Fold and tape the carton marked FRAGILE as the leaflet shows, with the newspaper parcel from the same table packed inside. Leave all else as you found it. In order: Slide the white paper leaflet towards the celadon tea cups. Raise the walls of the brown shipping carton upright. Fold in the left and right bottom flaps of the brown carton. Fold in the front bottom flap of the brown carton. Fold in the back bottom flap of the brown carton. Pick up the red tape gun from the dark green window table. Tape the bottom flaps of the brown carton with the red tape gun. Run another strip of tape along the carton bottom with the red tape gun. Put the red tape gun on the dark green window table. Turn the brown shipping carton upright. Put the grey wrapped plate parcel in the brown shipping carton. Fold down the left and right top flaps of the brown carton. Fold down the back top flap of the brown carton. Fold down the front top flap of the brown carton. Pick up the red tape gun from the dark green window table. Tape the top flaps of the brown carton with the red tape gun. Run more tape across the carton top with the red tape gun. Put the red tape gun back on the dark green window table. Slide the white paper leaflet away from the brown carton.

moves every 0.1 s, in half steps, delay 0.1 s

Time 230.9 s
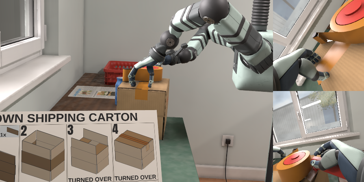C513 R518568688463535414408473528028t511518605i517553604m503564606r489563602e593535779 L507578630500600500598500478047t513490605i518430605m503431605r490429602e559504570

Rt501490500i501517502m500509500r500511500
Rm500506500r500507500
Ri500506500m500502500r500502500
Rm500499500
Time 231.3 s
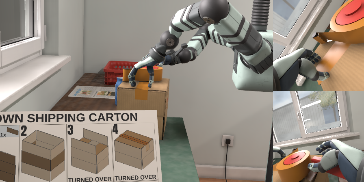C513 R518568688463536414408473528050t512509605i518569605m503572606r489572602e593535779 L507578630500600500598500478047t513490605i518430605m503431605r490429602e559504570

hold
Ri500501500
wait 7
R502502502
hold
hold
hold
R502504502503504490500
R502506502508508481500
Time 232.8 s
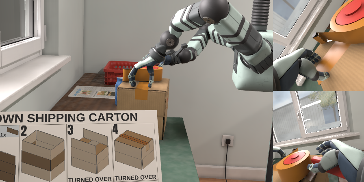C513 R518568688463536414408474529050t512508604i518570605m503571606r489571602e593534779 L506578630500600500598500478047t513490605i518430605m503431605r490429602e559504570

R500506502511510477500
R500506502511510475500
R499506504513510475500
R499506504513512477500
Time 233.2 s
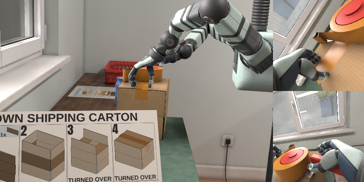C513 R518570688465551421407489534050t512508604i518570605m503571606r489571602e592522775 L507578630500600500598500478047t513490605i518430605m503431605r490429602e559504570

R499508504511512477500
R500508502513510477500
R500512502521506480500
R500518502524504485500
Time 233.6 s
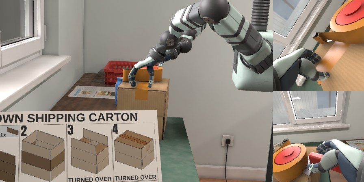C513 R518572689468562429408499540050t512508604i518570605m503571606r489571602e588508766 L507578630500600500598500478047t513490605i518430605m503431605r490429602e559504570

R500514502517502492500
hold
hold
R502500502t500502500i500498500m500498500r500498500
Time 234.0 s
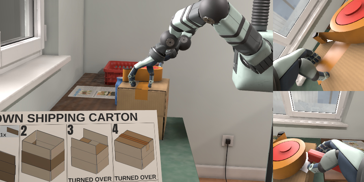C513 R518574689471571436409499541050t512508604i518570605m503571606r489571602e586504762 L506578630500600500598500478047t513490605i518430605m503431605r490429602e559504570

Rt500505500i500495500m500495500r500495500
Ri500495500m500495500r500495500
Rt500505500i500495500m500494499r500495500
Rt500504500i500495500m500494499r500495500
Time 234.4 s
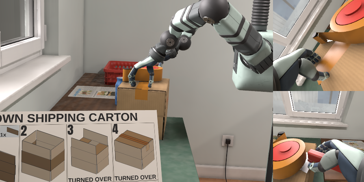C513 R518574689471571436409499541042t512512605i518566605m503567606r489567602e586504762 L506578630500600500598500478047t513490605i518430605m503431605r490429602e559504570

Rt500504500i500495500m500494500r500495500
Rt500504500i500495500m500495500r500495500
Rt500504500i500495500m500495500r500495500
Rt500504500i500495500m500495500r500495500
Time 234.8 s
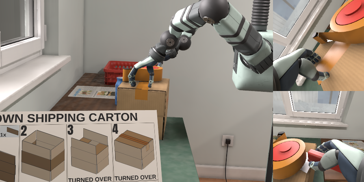C513 R518574689471571436409499541031t512517605i517560605m504560605r489561602e586504762 L506578630500600500598500478047t513490605i518430605m503431605r490429602e559504570

Rt500504500i500495500m500495500r500495500
Rt500505500i500495500m500495500r500495500
Rt500505500i500495500m499500500r500495500
Rt500505500i500495500m500501500r500495500
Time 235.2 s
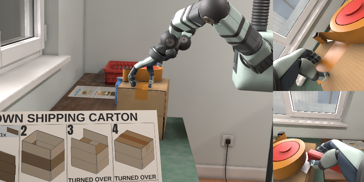C513 R518574689471571436409499541020t513521605i517554605m503554605r489555602e586504762 L506578630500600500598500478047t513490605i518430605m503431605r490429602e559504570

Rt501508498i500495499m500497499r500495500
Rt503525491i499486495m501491497r501496499
Rt505538480i499478490m501487495r501493498
Rt506541476i499476488m501488495r501492497
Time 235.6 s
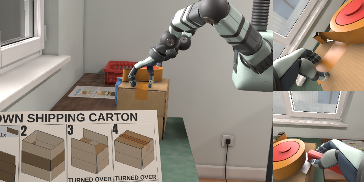C513 R518574689471571436409499541016t513524604i517552605m504553605r489553603e586504762 L506578630500600500598500478047t513490605i518430605m503431605r490429602e559504570

Rt506542475i499474487m500486494
Rt505541476
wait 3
R502500502
R502490502496500501500
R502478502494500501500
R502472502494500503500
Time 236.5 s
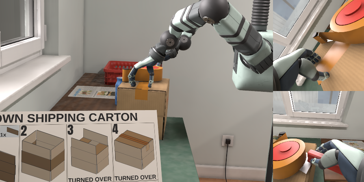C513 R518573689470569434409499541015t513524604i518552605m503552605r489552602e587504763 L506578630500600500598500478047t513490605i518430605m503431605r490429602e559504570

R502468502494500503500
R501464508489500505500
R502460514485500506500
R506460515483500506500
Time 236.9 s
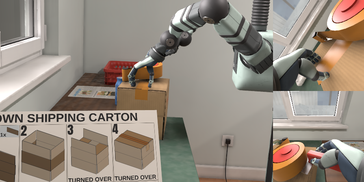C513 R518565689469565431409499541015t513524604i518552605m503552605r489552602e592504767 L506578630500600500598500478047t513490605i518430605m503431605r490429602e559504570

R506464513483500506500
R505478509487500504500
hold
R502498502
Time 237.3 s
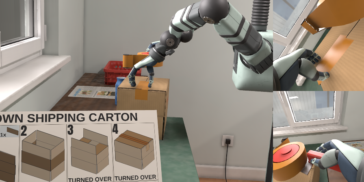C513 R518559691467557425409500541015t513524605i518552605m503552605r489552602e596507770 L506578630500600500598500478047t513490605i518430605m503431605r490429602e559504570

hold
R502496502498500500500t506542475m501488495
R500486500498502488500
R496476498497504473500
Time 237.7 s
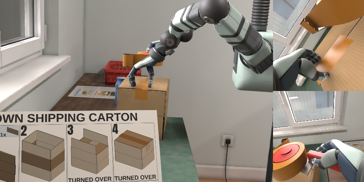C513 R518558691469559425409503541015t513524605i518552605m503552605r489552602e597505769 L506578630500600500598500478047t513490605i518430605m503431605r490429602e559504570

R495470495498504466500
R497472496498504466500
R496472498498506466500
R496472499498506466500
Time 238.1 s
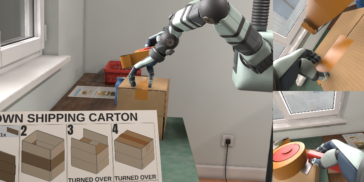C513 R517553689482565426414527544015t513524605i518552605m503552605r489551602e596495761 L506578630500600500598500478047t513490605i518430605m503431605r490429602e559504570

R494470499498504466500
R494472499498504466500
R494472497498504467500
R496474498498504467500
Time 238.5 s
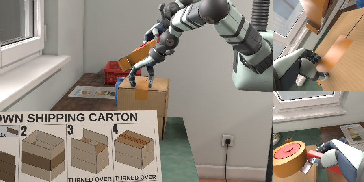C513 R516547689497568427426548547015t515524605i517552605m503551604r490549601e594490753 L506578630500600500598500478047t513490605i518430605m503431605r490429602e559504570

R498474498498504466500
R498476498498504466500
R496478498498504466500t502542475m501490497r500497499
R496482498498504466500
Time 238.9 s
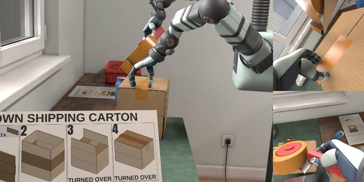C513 R516542688513567427443565550015t516524605i517552605m503550604r490548601e588486743 L506578630500600500598500478047t513490605i518430605m503431605r490429602e559504570

R496482498498504467500
R498484498498504467500
R498484500498504466500t500542475i499473486m501490496
R498484500498504466500
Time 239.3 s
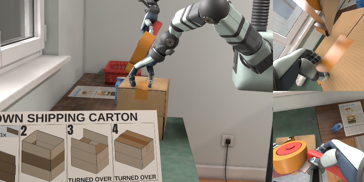C513 R516538687527562426464578552015t516524605i517553605m503550604r489548601e581485729 L506578630500600500598500478047t513490605i518430605m503431605r490429602e559504570

R499486496498504466500
R499490496496504467500
R496492498496504467500
R498494500498504466500t499542475
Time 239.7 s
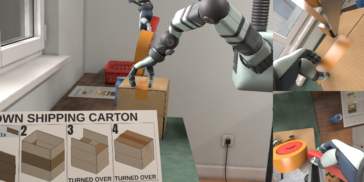C513 R515535686540553425486584552015t516524605i517553605m503550604r489548601e574490714 L506578630500600500598500478047t513490605i518430605m503431605r490429602e559504570

R501494496498504466500
R501494496498504467500e462546483
R502496500497502479500
R503498504497500494500t498542475
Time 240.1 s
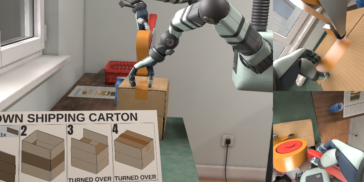C513 R515534685549544424507585553015t516524605i517553606m503550605r489548601e566498710 L506578630500600500598500478047t513490605i518430605m503431605r490429602e559504570

hold
R504500501
R504502501t497541475r501498500
R504512501506498499500e497506492
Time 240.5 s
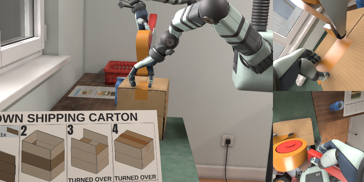C513 R515534685549543424507585553015t516524604i517553605m503551605r489548601e566498710 L506578630500600500598500478047t513490605i518430605m503431605r490429602e559504570

R506524499513496496500e496508485
R506530499515496494500t498541475r500496498e494510483
R506528499517496496500e494508481
R508520503523498497500e497508473
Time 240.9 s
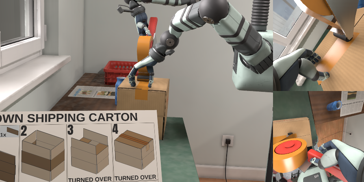C513 R516540684553550431508577563015t513524604i517553605m502552605r489551602e566498708 L506578630500600500598500478047t513490605i518430605m503431605r490429602e559504570

R507512505531500496500t499541476m502488494r501494498e496510469
R505504507531500496500e493510489
R503498510526502501500i499475488r501490496e496504499
R501496510516502504500t506540477i499477488e498504498
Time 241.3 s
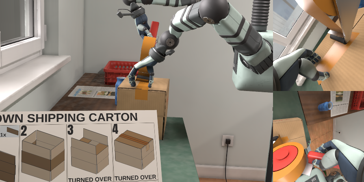C513 R516541686554563444509562578015t505524603i518550605m505553606r489556604e566499705 L506578630500600500598500478047t513490605i518430605m503431605r490429602e559504570

Re497504494
Rt510540478
R504500502
hold
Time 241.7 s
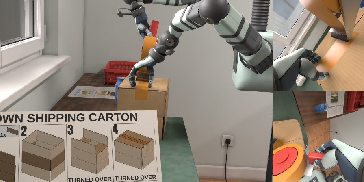C513 R516541686553565445509560579015t505524603i517550605m505553606r489556603e566498706 L506578630500600500598500478047t513490605i518430605m503431605r490429602e559504570

R503500504t511541477r501488496
R507502509498500498500
R512502514497500496500
R514502514494500497500t512541477
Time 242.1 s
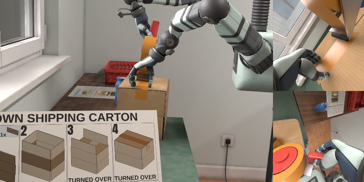C513 R517541687554563444510561578015t506524604i517550605m505553606r489556603e567498707 L506578630500600500598500478047t513490605i518430605m503431605r490429602e559504570

R514502514494500499500
R512502516500500500500
R510500517506500501500t512541476
R508500517508500499500
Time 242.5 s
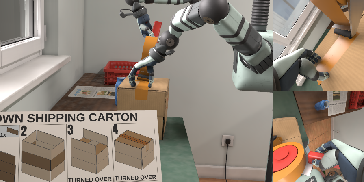C513 R519541690554562443510562578015t507524604i517550605m505553606r489556603e569495709 L506578630500600500598500478047t513490605i518430605m503431605r490429602e559504570

R508500515508500499500
R507500511
Rt513542476
hold
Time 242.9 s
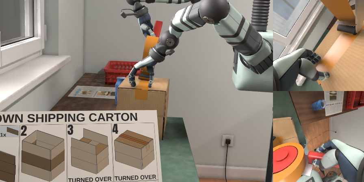C513 R520541692554563445510560579015t507524604i517550605m505553606r489556603e570494708 L506578630500600500598500478047t513490605i518430605m503431605r490429602e559504570

hold
R504502513t514542476r501488495
R509502525
R512502532
R512504532
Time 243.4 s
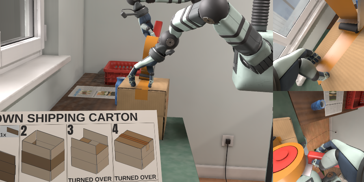C513 R521541696554563445510560579015t508524604i517550605m505553606r489556603e571492710 L506578630500600500598500478047t513490605i518430605m503431605r490429602e559504570

R510504532t515542475m499486493r501489496
R508502533
R508500533
R506500531
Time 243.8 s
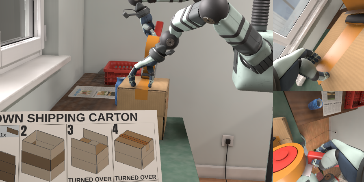C513 R522541702554563444510561579015t509524604i517551605m504553606r489556603e572491713 L506578630500600500598500478047t513490605i518430605m503431605r490429602e559504570

R506500531
R508502531
R508504531
R506504529
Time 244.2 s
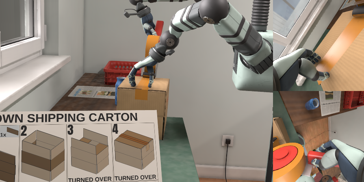C513 R524541709554563444510561579015t510524604i517551605m504553606r489555603e573490715 L507578630500600500598500478047t513490605i518430605m503431605r490429602e559504570

R506502519t515542475
hold
hold
hold
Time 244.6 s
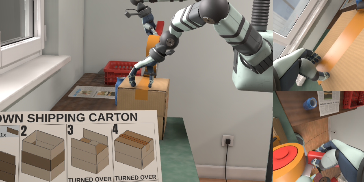C513 R524541712554563444510561579016t510524604i517551605m504553606r489555603e574490716 L507578630500600500598500478047t513490605i518430605m503431605r490429602e559504570

R500512512488500500500
R501520524469500504500
R502526531461500505500
R502526529461500505500
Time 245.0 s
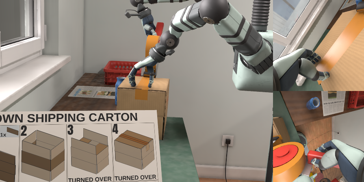C513 R524544714553554435509573568016t513524604i517552605m504553606r490554602e574491726 L507578630500600500598500478047t513490605i518430605m503431605r490429602e559504570

R500530528461498505500
R496536532459498505500
R494542533457498505500t508540476i499473487
R494544533455498504500
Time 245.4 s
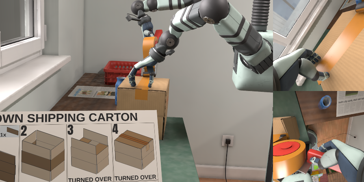C513 R523550720552533421505591541015t518526604i517554606m504552605r490550601e573500744 L507578630500600500598500478047t513490605i518430605m503431605r490429602e559504570

R494542531455498504500t504538478i499471486m500486493
R494542531457498507500
R498554530455498506500t499536479i498469484
R504568531453498506500
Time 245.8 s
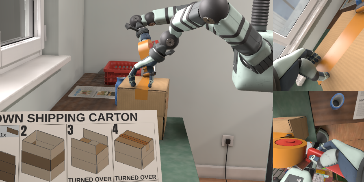C513 R521558727553507415500600508012t524528603i517555606m503550605r490546600e572517757 L506578630500600500598500478048t513490605i518430605m503431605r490429602e559504570

R506574533451500508500t496535480m501489494r500499500
R506568533453500508500
R506548533465500506500t494535480
R506530531479500503500
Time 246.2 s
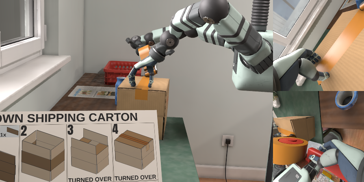C513 R522572734554479418496596473012t524528603i517555606m504550604r490545600e571539763 L506578630500600500598500478048t513490605i518430605m503431605r490429602e560504570

R506522529486500502500e495546495
R507522527489504505500t492535480m500490495r500499500e504542502
R503528521e495524495
R502532514t489535481i500469484m500492496e484508482
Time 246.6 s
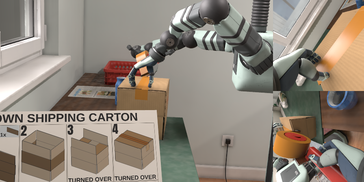C513 R523577740553473419493593464010t526528603i516555606m504548604r490545600e571547763 L506578630500600500598500478048t513490605i518430605m503431605r490429602e559504570

R501522504t488535481r500499500e486500482
R500506500t487534480i500468483e497498492
R502500500498500502500t486534480
hold
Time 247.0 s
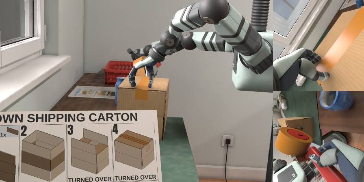C513 R523581740553473419493593464010t525529603i516555606m504548604r490544600e569547761 L506578630500600500598500478048t513490605i518430605m503431605r490429602e560504570

R502500502498500504500
R502502500496496512500e486484486
R504504499493492521500
R502504496489490525500
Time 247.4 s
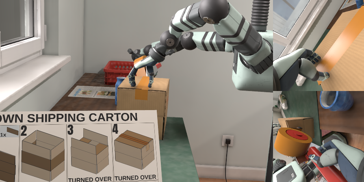C513 R523582741555475421488592463011t524529603i516556606m503549604r490544600e567546760 L506578630500600500598500478048t513490605i518430605m503431605r490429602e559503570

R502506498487488525500
R502504498489488527500t487535479r500499500
R502504498490490529500
R502504502488492529500e505510505
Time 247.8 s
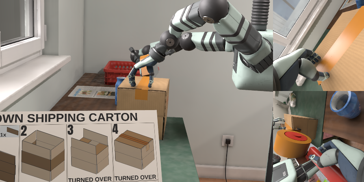C513 R524583740566481427475586455011t523528603i516556606m503549604r490543600e567548759 L506578630500600500598500478048t513491605i518430605m503431605r490429602e559503570

R503504504489492527500
R504504502491492527500
R502502498491494527500
R502504500492496517500t490538477i499469484r501497499
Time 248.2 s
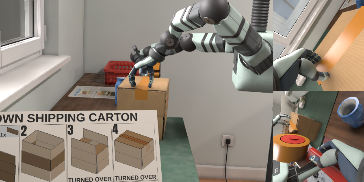C513 R524585740573492433461576448013t520526604i517555606m503550604r490544600e569549761 L506578630500600500598500478048t513490605i518430605m503431605r490429602e560504570

hold
R502500500i499471486
hold
Ri498474487m501491496
